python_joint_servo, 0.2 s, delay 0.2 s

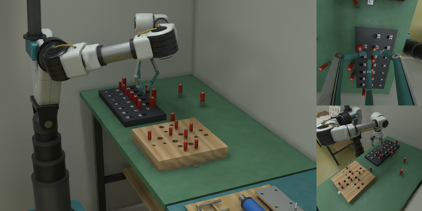R joints 111 35 -100 109 -76 86 100, 433 -50 985, -1 0 -100, -89 45 1, 22, tips 0 -17 200, 15 8 200, -15 8 200. Torso joints 317. Base. Camera -356 -1986 1819, 37 84 -40, 91 -41 0
arm.servo_j([1.930, 0.604, -1.743, 1.902, -1.333, 1.500, 1.739])
arm.gripper.move(0.022)
arm.move_thumb(0.000, -0.017, 0.200)
arm.move_index(0.015, 0.008, 0.200)
arm.move_middle(-0.015, 0.008, 0.200)
torso.move(0.317)
base.move(0.000, 0.000, 0.000)

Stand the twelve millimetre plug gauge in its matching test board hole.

arm.servo_j([1.919, 0.302, -1.724, 1.750, -1.313, 1.460, 1.884])
arm.move_thumb(0.000, -0.017, 0.199)
arm.move_index(0.015, 0.008, 0.199)
torso.move(0.319)
